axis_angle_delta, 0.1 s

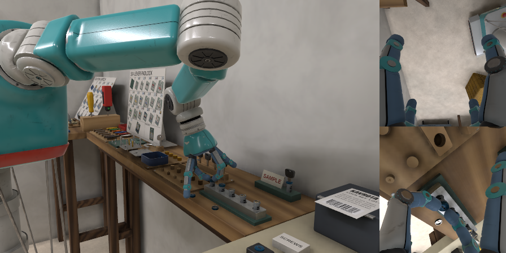R 346 -438 32, 15 -32 -94, -14 -95 30, 11, tips 0 -12 110, 88 0 116, 0 12 112, -85 0 117. L 270 503 236, 0 0 -100, 42 -91 0, 126, tips 0 73 123, 73 0 123, 0 -73 123, -73 0 123. Base. Camera -240 -864 294, 75 64 -18, 65 -76 0

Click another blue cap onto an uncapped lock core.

right position: -0.1 -0.3 -0.2; rotation: 0.99 -0.13 0.00 7.7; gripper: 0.0; thumb: 0.0 0.2 -0.1; index: 0.2 0.0 -0.1; middle: 0.0 -0.3 -0.2; ring: 0.0 0.0 0.0
left position: 0.0 0.0 0.0; thumb: 0.0 0.0 0.0; index: 0.0 0.0 -0.1
base: 0.0 0.0 0.0
